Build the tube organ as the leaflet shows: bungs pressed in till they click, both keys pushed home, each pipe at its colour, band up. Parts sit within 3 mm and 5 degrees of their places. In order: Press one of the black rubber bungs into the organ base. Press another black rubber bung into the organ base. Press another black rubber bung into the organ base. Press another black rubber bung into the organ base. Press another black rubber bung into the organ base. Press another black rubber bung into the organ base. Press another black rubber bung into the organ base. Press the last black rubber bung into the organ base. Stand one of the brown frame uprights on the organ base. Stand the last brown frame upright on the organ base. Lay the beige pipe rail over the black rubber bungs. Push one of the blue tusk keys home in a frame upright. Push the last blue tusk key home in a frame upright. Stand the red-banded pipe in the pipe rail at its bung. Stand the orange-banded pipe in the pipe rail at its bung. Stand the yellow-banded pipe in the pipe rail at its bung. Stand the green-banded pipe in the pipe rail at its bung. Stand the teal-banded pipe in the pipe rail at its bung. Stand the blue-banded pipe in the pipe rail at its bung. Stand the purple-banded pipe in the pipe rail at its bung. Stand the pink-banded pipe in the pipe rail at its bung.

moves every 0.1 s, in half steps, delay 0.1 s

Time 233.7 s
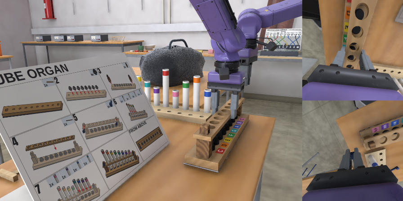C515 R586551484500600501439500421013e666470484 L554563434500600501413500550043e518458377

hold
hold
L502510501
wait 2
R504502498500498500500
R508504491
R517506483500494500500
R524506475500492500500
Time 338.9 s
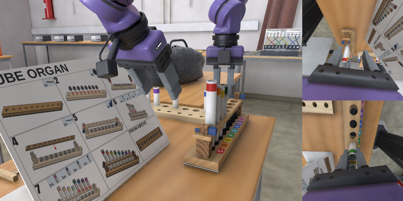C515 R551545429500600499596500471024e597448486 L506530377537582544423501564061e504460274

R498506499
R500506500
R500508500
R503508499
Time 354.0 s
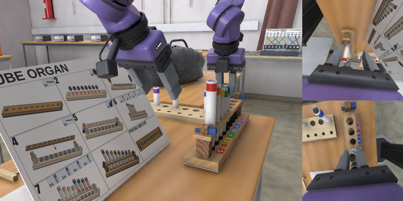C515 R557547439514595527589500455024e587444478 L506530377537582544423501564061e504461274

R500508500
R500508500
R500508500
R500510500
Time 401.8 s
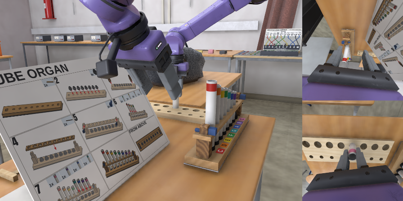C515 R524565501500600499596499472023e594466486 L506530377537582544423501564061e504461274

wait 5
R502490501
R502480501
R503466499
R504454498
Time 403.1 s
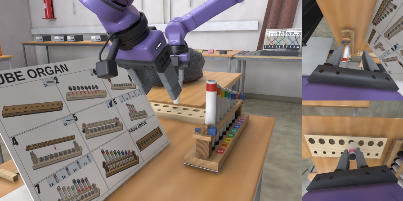C515 R525555500500600499596500472023e597460488 L506530377537582544423501564061e504461274

R551424440
R563432434
R572446431
R577460427498502499500
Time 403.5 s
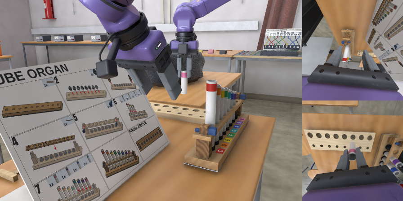C515 R533543491499600500596501472023e606451490 L506530377537582544423501564061e504461274

R582472428
R584480427
R588482429
R589486430
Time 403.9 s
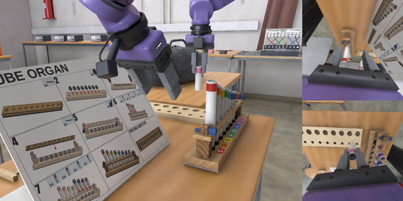C515 R545538481499600500596501471023e618447492 L506530377537582544423501564061e504461274

R593490433
R593498433e576502499
R589504438
R580510444
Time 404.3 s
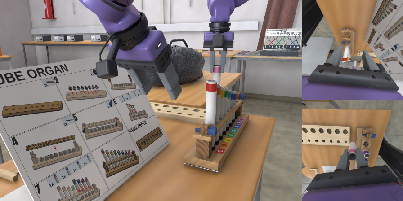C515 R559537471499600499596501471023e631446492 L506530377537582544423501564061e504461274

R563520454
R545532466
R526536479
R514536487
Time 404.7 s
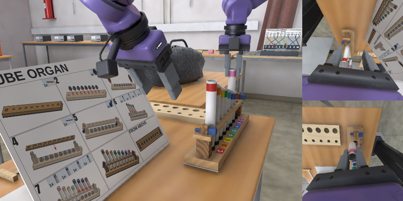C515 R569540464500600499596500471023e638448492 L506530377537582544423501564061e504461274

hold
R502514497
hold
hold
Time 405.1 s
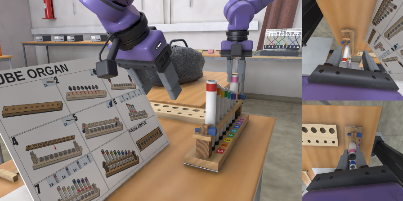C515 R570544463500600499596500471023e638450492 L506530377537582544423501564061e504461274

hold
R503500499
R504500498
R507500497
R506498495
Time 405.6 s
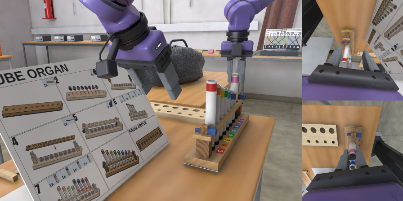C515 R570544463500600499596500471023e638450492 L506530377537582544423501564061e504461274

hold
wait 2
R501500498
hold
hold
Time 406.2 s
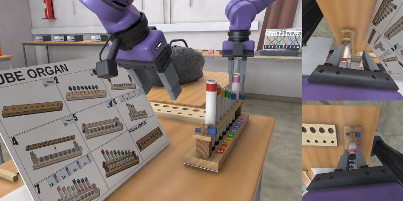C515 R571544462500600499596500471023e638450492 L506530377537582544423501564061e504461274

hold
R500500500
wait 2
R500502500
R500504500
R500506500
R499506502
R499506502
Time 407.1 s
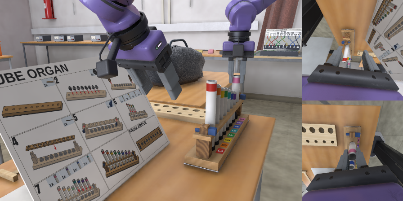C515 R571544462500600499596500471023e638450492 L506530377537582544423501564061e504461274

R500508500
R500514500
R499518502
R499524502
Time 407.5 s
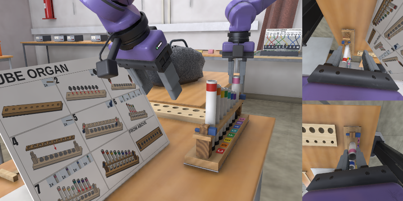C515 R571545462500600499596500471023e637450493 L506530377537582544423500564061e504461274

R501500503
hold
hold
hold
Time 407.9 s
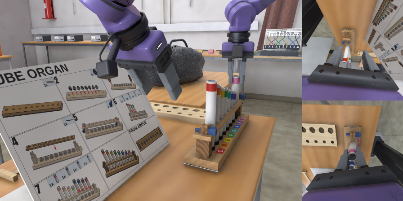C515 R570545462500600499596500471023e638450493 L506530377537582544423501564061e504461274

hold
hold
hold
hold
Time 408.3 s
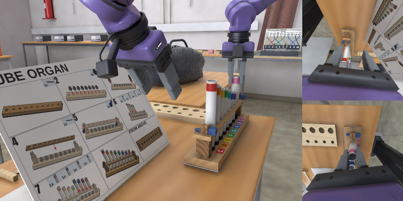C515 R571545462500600499596500471023e638450493 L506530377537582544423501564061e504461274

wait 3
R500498500
R500496500
R497496501
hold
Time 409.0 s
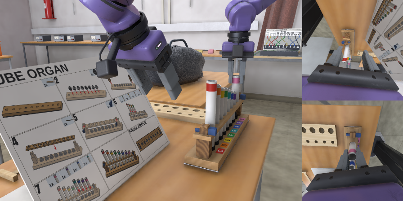C515 R571544462500600499596500471023e638450492 L506530377537582544423501564061e504461274

hold
R499500502
hold
hold
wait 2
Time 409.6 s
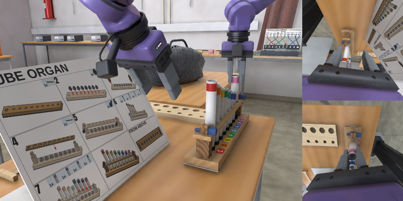C515 R570544462500600499596500471023e638450492 L506530377537582544423501564061e504461274

hold
R500502500
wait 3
R502502501
R502504501
R502506501
R502508501
R500514500
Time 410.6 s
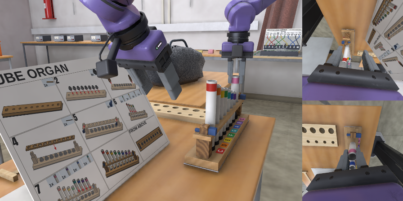C515 R570545462500600499596500471023e638450493 L506530377537582544423500564061e504461274

R500518500
R500524500
R499500502
R501500503
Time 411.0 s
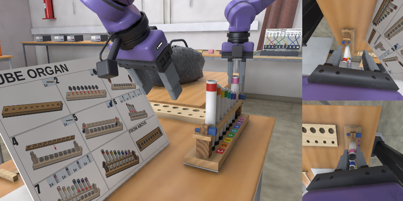C515 R570545462500600500596500471023e637450493 L506530376537582544423500564061e504461274

hold
hold
hold
hold
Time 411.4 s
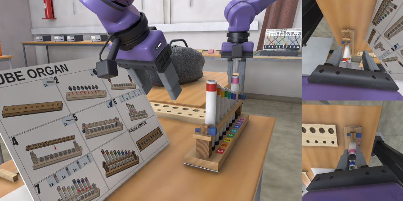C515 R570545463500600499596500471023e638450493 L506530377537582544423501564061e504461274

hold
hold
hold
hold
hold
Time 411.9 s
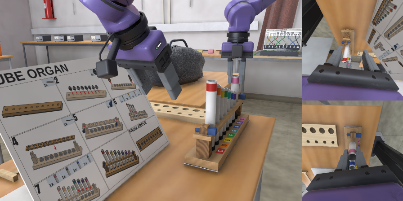C515 R570545463500600499596500471023e638450493 L506530377537582544423501564061e504461274

R500498500
R500496500
R499494497498500503500
R499494497497500505500
hold
R500500500
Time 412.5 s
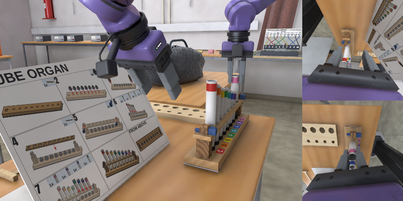C515 R570544462499600498596501471023e639451492 L506530377537582544423501564061e504461274

R500502500
R500504500
hold
hold
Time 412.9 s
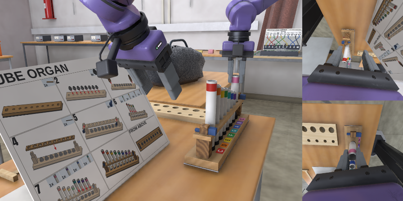C515 R570544462498600498596501471023e640451492 L506530377537582544423501564061e504461274

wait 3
R503500499
hold
hold
R500502500
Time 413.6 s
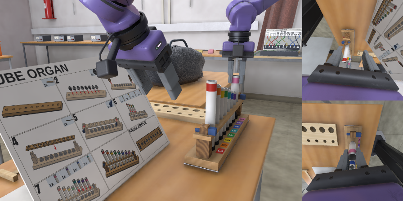C515 R570545462498600498596502471023e640451492 L506530377537582544423501564061e504461274

hold
R500504500
R500506500
R502508501
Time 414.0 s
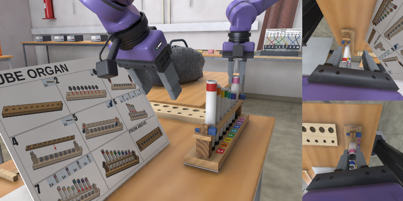C515 R570545462498600498596501471023e640451492 L506530377537582544423501564061e504461274

R502510501
R500510500
R500512500
R498512499
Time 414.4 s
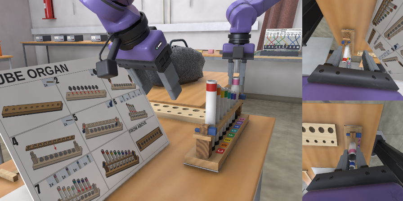C515 R571546462498600497596502471023e640452493 L506530377537582544423501564061e504461274

R499514497
R499514497
R501516498
R501516498
